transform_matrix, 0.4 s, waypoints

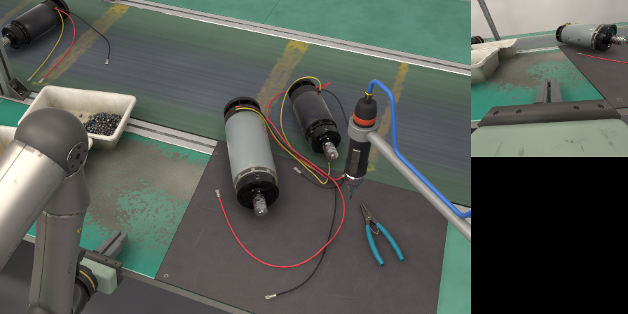R 518 -21 26, 98 -2 -19, -2 -100 -1, 4. Base. Camera -70 -536 975, 66 28 -70, 38 -93 -2
matrix: 0.189 -0.022 0.982 0.518 -0.013 -1.000 -0.020 -0.021 0.982 -0.009 -0.189 0.026; gripper: 0.004
base: 0.000 0.000 0.000

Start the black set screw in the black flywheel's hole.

matrix: 0.416 -0.289 0.862 0.552 -0.213 -0.953 -0.217 -0.057 0.884 -0.094 -0.458 0.074; gripper: 0.000
